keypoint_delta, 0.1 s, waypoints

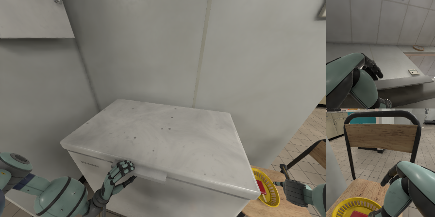R 594 616 291, 14 82 55, 97 -1 -24, 42, tips 15 7 124, 15 86 125, 6 43 74, -10 40 66. L -130 484 280, 84 -5 54, 5 100 3, 52, tips 15 -14 124, 21 -80 125, 4 -80 125, -12 -81 122. Camera 1298, 0 52 86, 100 0 0

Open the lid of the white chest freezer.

R501529501508497504498499501t500501500i500499500m501500500r500500500 L500500500499495500499504500t500500500i500500500m500500500r500500500
